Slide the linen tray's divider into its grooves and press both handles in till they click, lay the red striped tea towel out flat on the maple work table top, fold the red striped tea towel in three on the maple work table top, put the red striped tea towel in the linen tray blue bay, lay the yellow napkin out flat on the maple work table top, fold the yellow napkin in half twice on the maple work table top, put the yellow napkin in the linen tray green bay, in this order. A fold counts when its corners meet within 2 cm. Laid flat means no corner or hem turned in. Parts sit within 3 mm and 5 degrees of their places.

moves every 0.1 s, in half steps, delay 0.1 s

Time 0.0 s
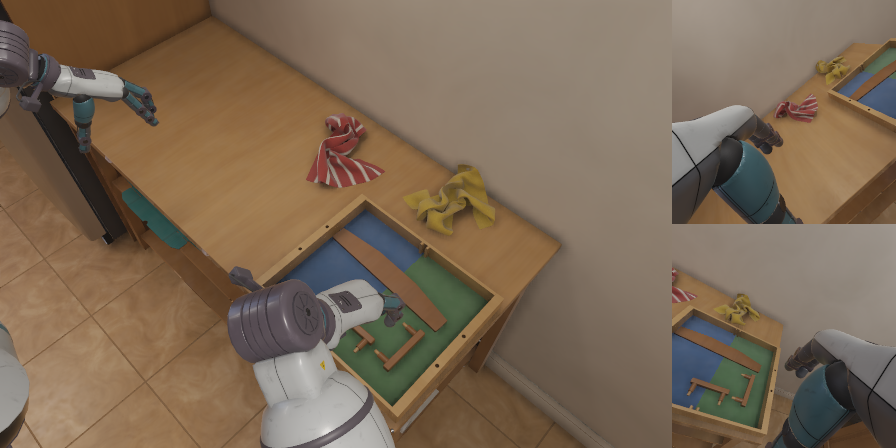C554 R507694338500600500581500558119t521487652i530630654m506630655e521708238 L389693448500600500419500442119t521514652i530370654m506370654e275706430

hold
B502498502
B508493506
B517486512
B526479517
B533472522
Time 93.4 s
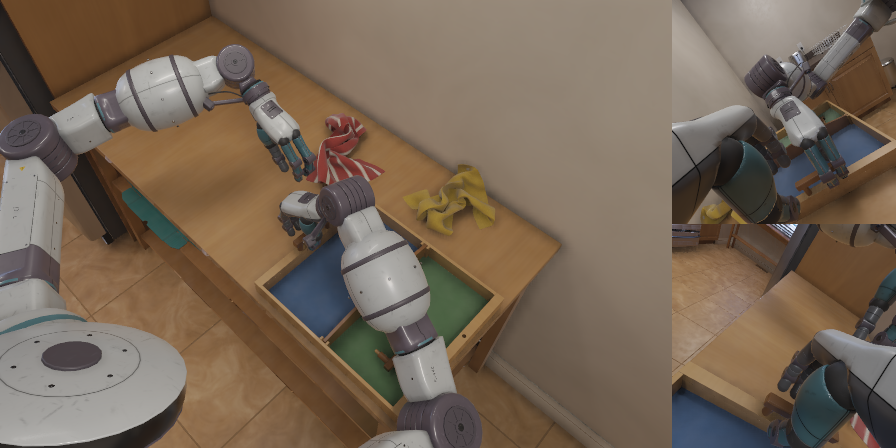C554 R480755427498600501429498570040t521528653i530588655m506588655e548746318 L474729456524594476432534565040t521473653i530412655m506412654e347700441

R504464499
R503454497
R504444494
R507442491e510464504
R519442482501500502500
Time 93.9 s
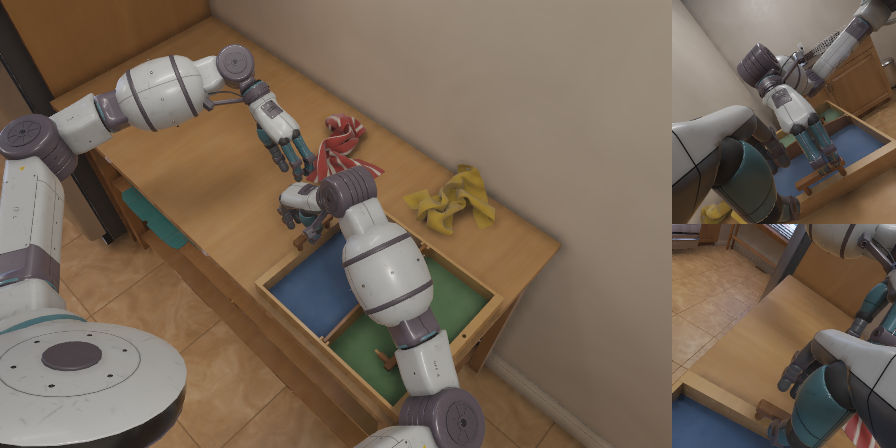C554 R481745427498600501429498570040t521528653i530588655m506588655e549740320 L474729456524594476432534565040t521473653i530412655m506412654e347700441

R533444470504500505500
R548452453507500506500
R559456442507500508500
R563460436508498510500
R567460436508498510500
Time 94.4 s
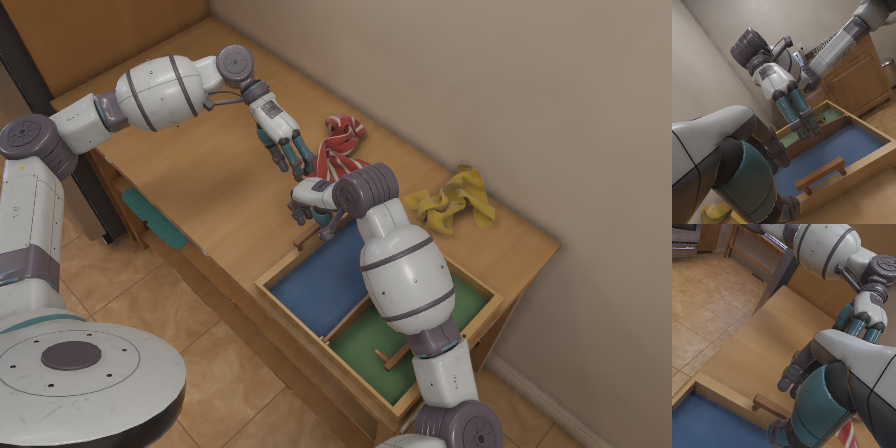C554 R490733418494600506429492570040t521528653i530588655m506588655e555738312 L474729456524594476432534565040t521473653i530412655m506412654e347700441

R567460436507500508500e536502428
R567460436506500509500
R566462433506498510500
R568462432506498510500
R569464431508500510500
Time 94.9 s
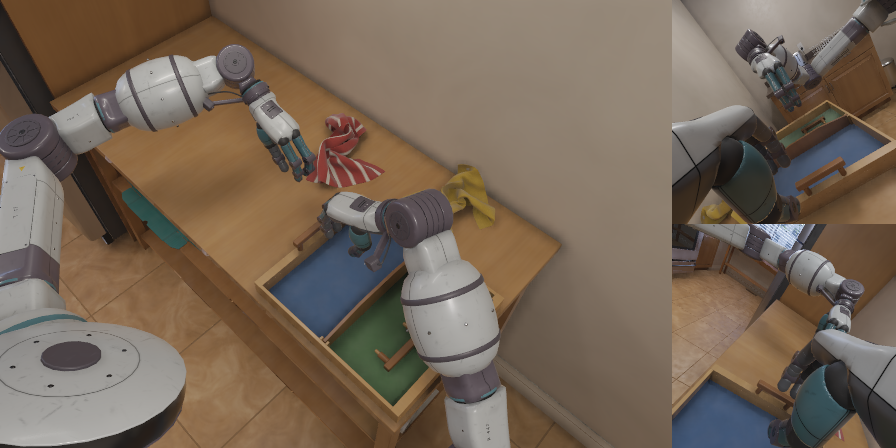C554 R506723402487598513429481568040t521528653i530588655m506588655e563740294 L474729456525594476432534565040t521473653i530412655m506412654e347700441

R570468433508500510500
R570476433509498512500e517512420
R570482433510498513500
R574488432512500514500
R576492431512500514500
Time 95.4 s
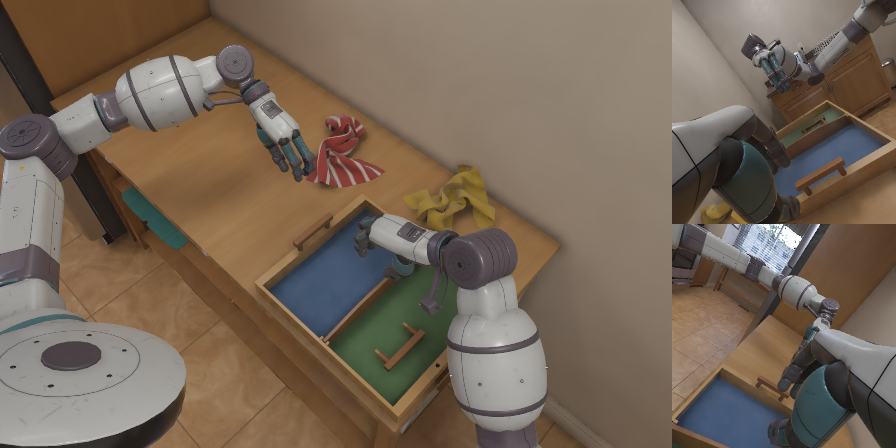C554 R523715385478595522431469565040t521528653i530588655m506588655e568743274 L474729456525594476432534565040t521473653i530412655m506412654e347700441

R576492431512500514500
R576490431512500514500
R575490429512500514500
R573492430512500514500e494516427
R573494430512498514500
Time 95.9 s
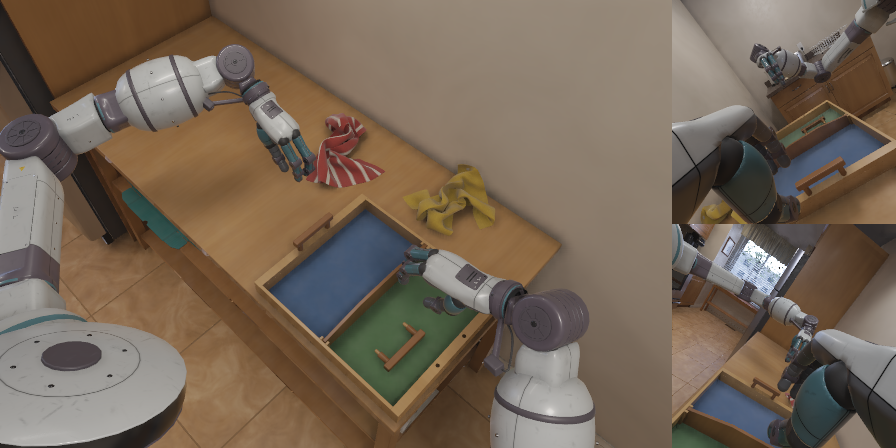C554 R541712368467588533436453561040t521528653i530588655m506588655e567750253 L474729456525594476432534565040t521473653i530412655m506412654e347700441

R576492431512498514500
R572492432510500515500
R563494438510500513500
R550496452508500510500
R533496470505498507500e496502480
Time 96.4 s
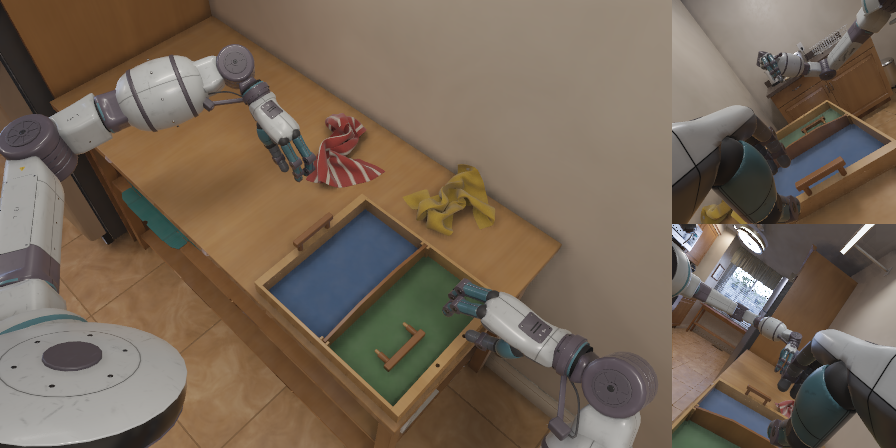C554 R559709350456578543443438554040t521528653i530588655m506588655e564754237 L474729456524594476432534565040t521473653i530412655m506412654e347701441

R518498486
hold
R500502500500500500500
hold
hold
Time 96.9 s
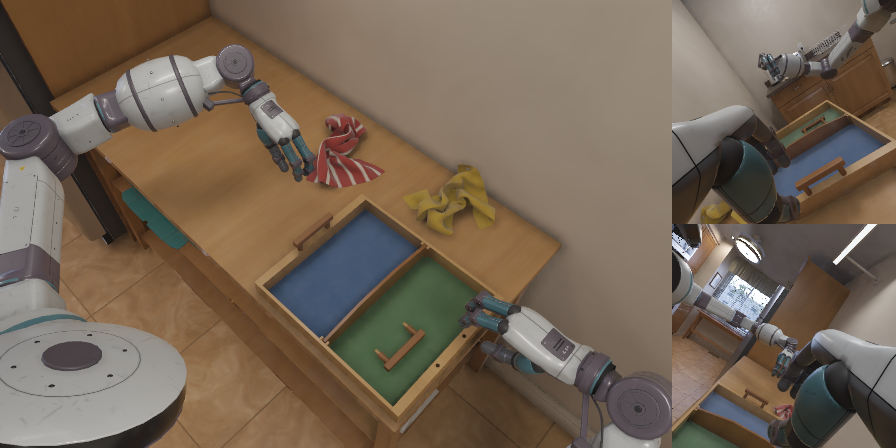C554 R562709347454577544444436553040t521528653i530588655m506588655e564754236 L474729456524594476432534565040t521473653i530412655m506412654e347701441

hold
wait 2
L498498501
L499496503503498501500
L497496503
L497496503503498501500
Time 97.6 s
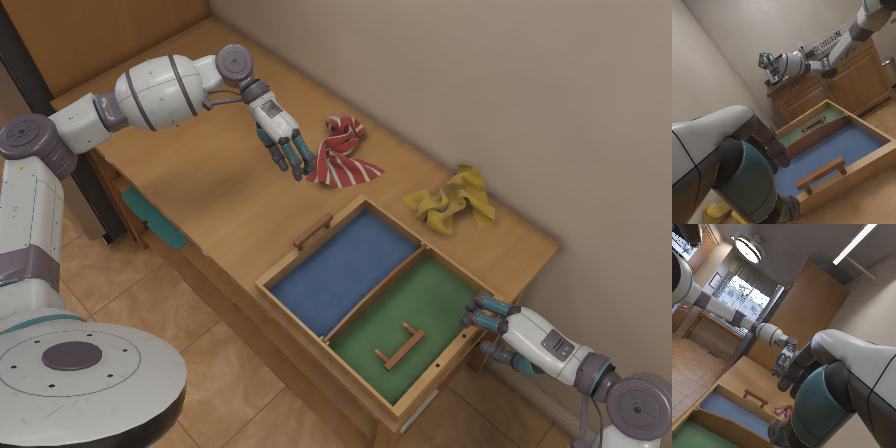C554 R562709347454577544444436553040t521528653i530588655m506588655e564754236 L474729456524594477431533565040t521473653i530412655m506412654e347700441

L497498503503498501500
L497496503503496503500
L495494504503496503500e495486498
L495492504503496503500
L495492504503496503500
